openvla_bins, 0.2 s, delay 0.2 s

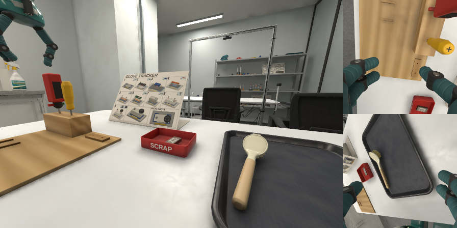R 408 -42 38, -37 65 67, 44 75 -49, 109, tips 0 -64 145, 12 63 146, -12 62 147. L -391 -155 347, -1 98 20, 34 -19 92, 58, tips 0 37 145, 12 -38 147, -12 -38 147. Base. Head 34 12. Camera 930, 0 -98 -20

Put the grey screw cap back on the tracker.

128 128 128 128 128 128 221 128 128 128 128 128 128 128 128 128 158 131 121 129 122 127 115 128 128 128 128 129 128 128 128 128 128 128 128 128 128
